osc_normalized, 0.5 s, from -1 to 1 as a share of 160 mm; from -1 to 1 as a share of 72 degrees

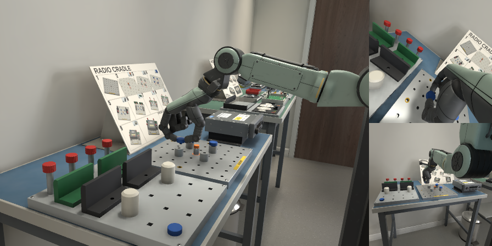R 378 -342 896, -1 3 -100, 66 -75 -2, 10, tips 22 35 129, 24 75 130, 8 54 76, -13 51 67. Base. Camera 737 384 1157, -44 -87 -24, -90 44 5

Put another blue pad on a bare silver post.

[-0.098, -0.241, -0.121, 0.003, -0.001, -0.018, 1.00, 0.000, 0.000, 0.000, 0.000, 0.000, 0.000, 0.000, 0.000, 0.000, 0.000, 0.000, 0.000, 0.000, 0.000, 0.000]
